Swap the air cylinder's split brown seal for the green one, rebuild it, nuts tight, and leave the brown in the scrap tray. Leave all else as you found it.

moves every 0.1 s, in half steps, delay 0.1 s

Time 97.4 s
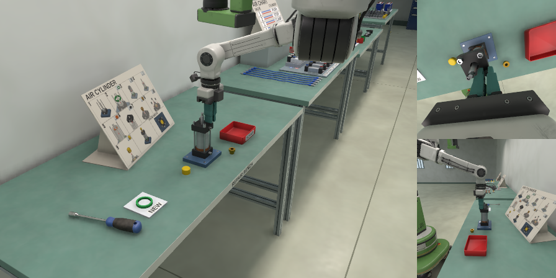C527 R497635549500600500551500586009e570546525

R500500500500388500500
R500500500500388500500
R500500500500388500500
R500500500500388500500
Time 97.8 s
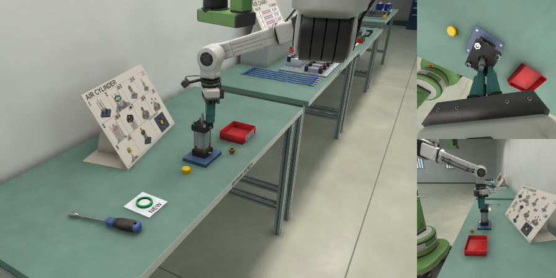C527 R497635549500600500463500593009e570545525

R500500500500388500500
R500500500500388500500
R500500500500390500500e504504498
R501500502500390500500
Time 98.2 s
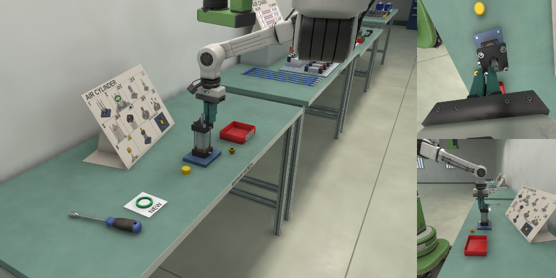C527 R497635549500600500408500538009e570545525

R501500502500388500500
R500500500500388500500
R500500500500388500500
R498500501500396500510
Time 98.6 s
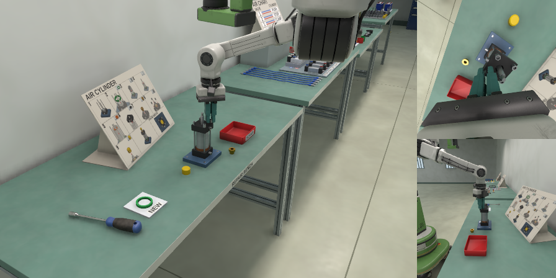C527 R497635549500600500405500469009e570545525

R498500501500432500505
hold
hold
hold
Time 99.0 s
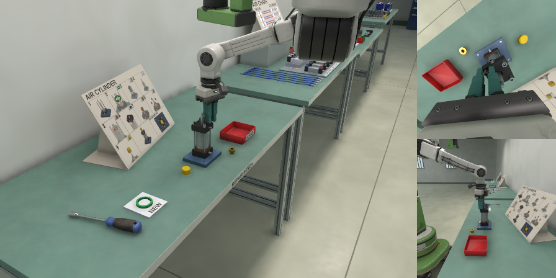C527 R497635549500600500424500434018e569545525

R502498499
R502498499500508500500
R503498501500544500500
R500500500500586500500
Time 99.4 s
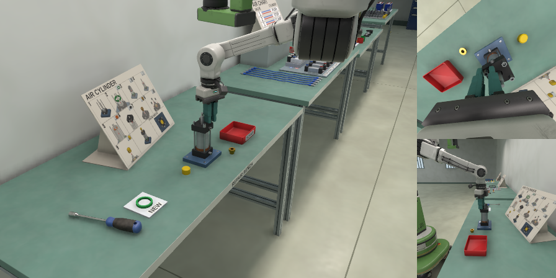C527 R497634549500600500421500439014e569545525

R500500500500608500500
R500500500500610500500
R500500500500612500500e502506499
R500498500500612500500
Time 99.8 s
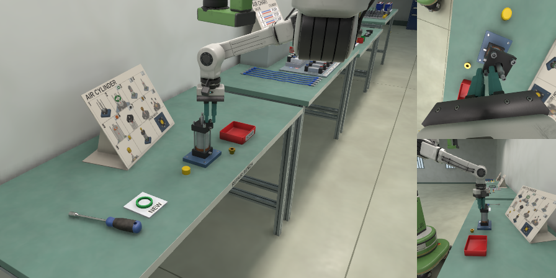C527 R497635549500600500400500509014e569545525

R500498500500612500500
R500498500500612500500
R499500498500612500500
R499500498500612500500
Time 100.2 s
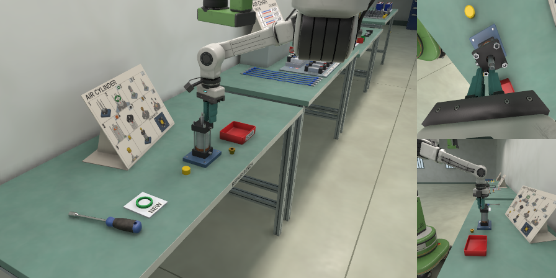C527 R497634549500600500438500579014e570545525

R500500500500612500500e504508498
R500500500500612500500
R502500499500612500500
R500498500502610499500
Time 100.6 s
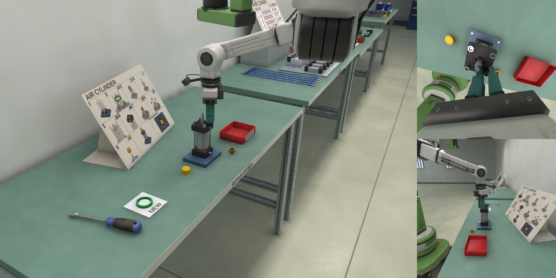C527 R497635549500600499514501599014e570546525

R500498500502610499500
R500500500500612500500
R502500499500612500500
R500500500500612500500
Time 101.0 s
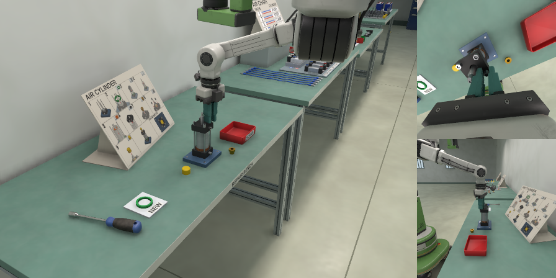C527 R497635549500600500581500559014e570547525

R499498498500612500500e505510497
R499498498500612500500
R500500500500612500500
R500500500500612500500
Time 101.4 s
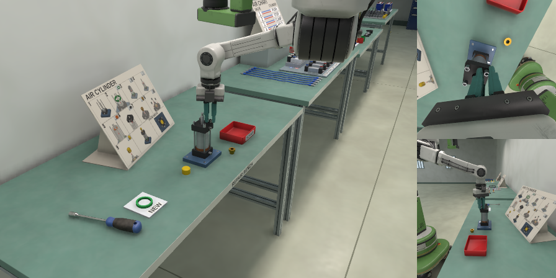C527 R497634549500600500598500482014e571548524

R500500500500612500500
R500498500500612500486
R500500500500612500500
R502500499500604500500
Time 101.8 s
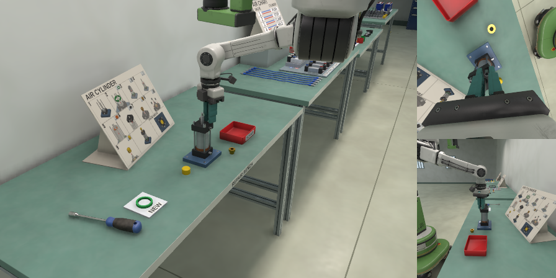C527 R497634549500600500547500412012e571549524

R500500500500566500500
R500500500500526500500
hold
hold
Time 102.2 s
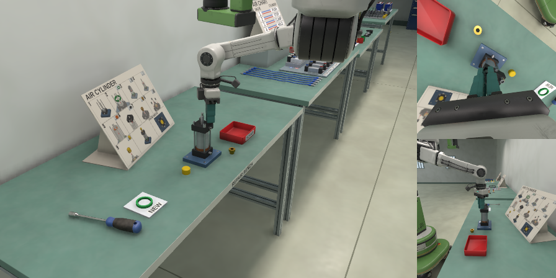C527 R497635549500600500518500402009e571550524

hold
hold
R500498500500456500500
R500498500500410500500
R500498500500390500500
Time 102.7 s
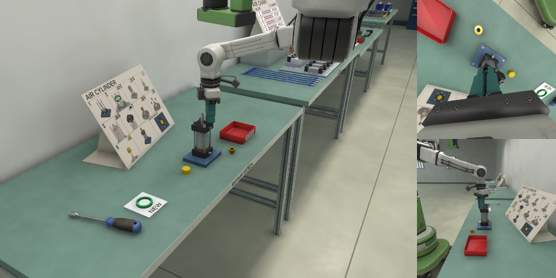C527 R497635549500600500529500404009e571549524

R500498500500388500500
R500498500500388500500
R500498500500388500500
R500498500500388500500
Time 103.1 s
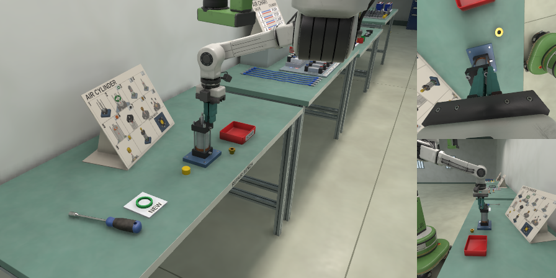C527 R497634549500600500589500455009e571548525

R500498500500388500500
R500498500500388500500
R500498500500388500500
R500498500500388500500
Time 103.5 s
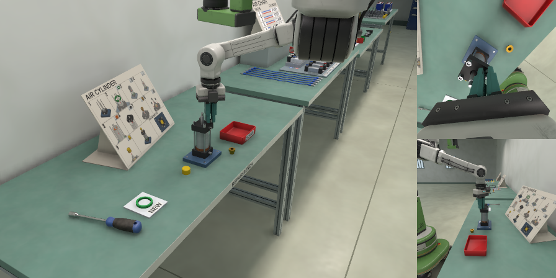C527 R497634549500600499594500533009e570547525

R500498500501388502500
R500498500501388502500e500506500
R500500500500388500500
R500498500500388500500
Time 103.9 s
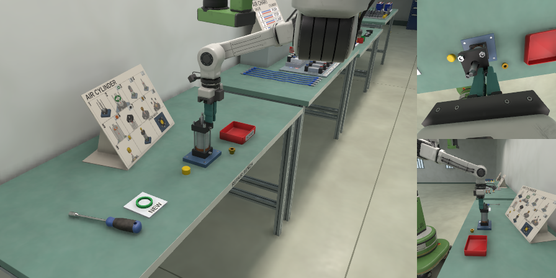C527 R497634549500600500542500591009e570546525

R500498500500388500500
R500498500500388500500
R500498500500388500500
R500498500500388500500
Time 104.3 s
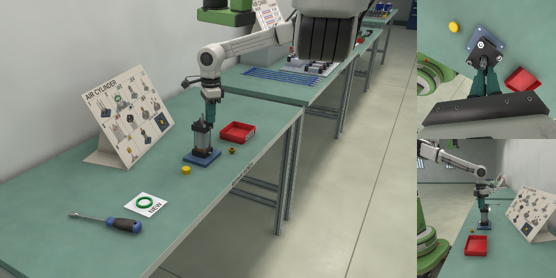C527 R497634549500600500463500593009e570546525

R500500500500388500500
R500498500500388500500
R500498500500388500500
R500498500500388500500
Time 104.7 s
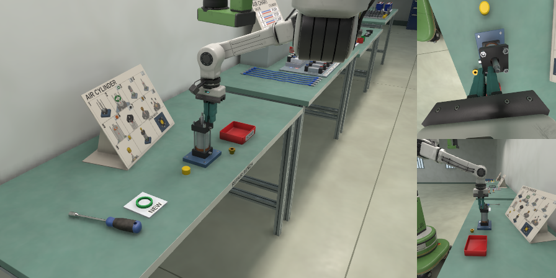C527 R497634549500600500407500538009e570545525

R500498500500388500500
R500498500500388500500
R500498500500396500510
R500500500500434500505
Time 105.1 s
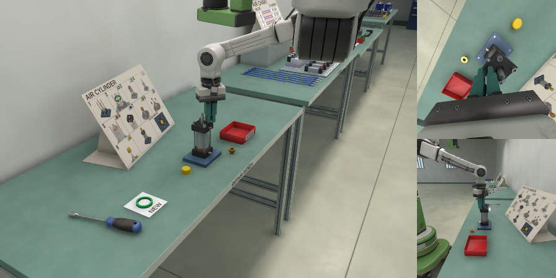C527 R497634549500600500413500451009e569544525

R500500500500474500500
hold
hold
hold
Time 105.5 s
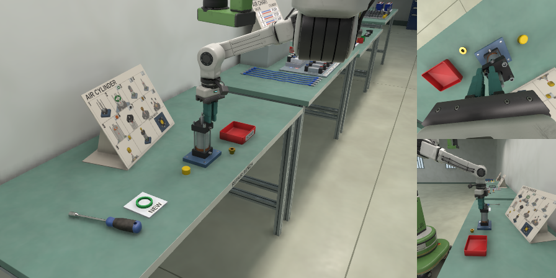C527 R497634549500600500425500434014e569544525

R500498500500508500500
R500498500500542500500
R500498500500580500500
R500500500500602500500e504508498
